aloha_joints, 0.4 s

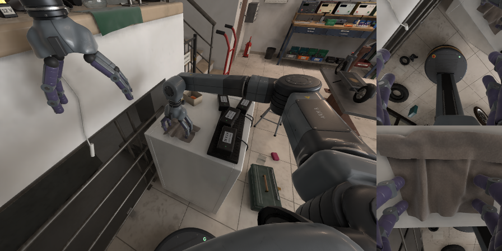R joints 88 43 -98 83 -90 81 -4, 644 -151 868, 0 0 -100, -71 -70 0, 109, tips 22 -64 176, 22 64 177, -22 67 176, -22 -66 176. L joints -26 147 44 96 -41 87 -51, 525 104 1216, 0 0 -100, 0 -100 0, 151, tips 22 88 176, 22 -88 176, -22 -88 176, -22 88 176. Torso joints 606. Head -20 45. Camera 126 -28 1430, 66 -24 -71, -34 -94 0
[-0.455, 2.559, 0.763, 1.676, -0.724, 1.514, -0.885, 1.00, 0.022, 0.088, 0.176, 0.022, -0.088, 0.176, -0.022, -0.088, 0.176, -0.022, 0.088, 0.176, 1.544, 0.744, -1.718, 1.449, -1.571, 1.407, -0.075, 0.72, 0.022, -0.064, 0.176, 0.022, 0.064, 0.177, -0.022, 0.067, 0.176, -0.022, -0.066, 0.176, 0.606, -0.351, 0.785]

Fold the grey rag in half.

[-0.456, 2.560, 0.763, 1.675, -0.723, 1.514, -0.885, 1.00, 0.022, 0.088, 0.176, 0.022, -0.088, 0.176, -0.022, -0.088, 0.176, -0.022, 0.088, 0.176, 1.542, 0.746, -1.718, 1.450, -1.571, 1.402, -0.077, 0.95, 0.023, -0.082, 0.176, 0.022, 0.082, 0.176, -0.022, 0.081, 0.176, -0.022, -0.081, 0.175, 0.606, -0.349, 0.784]
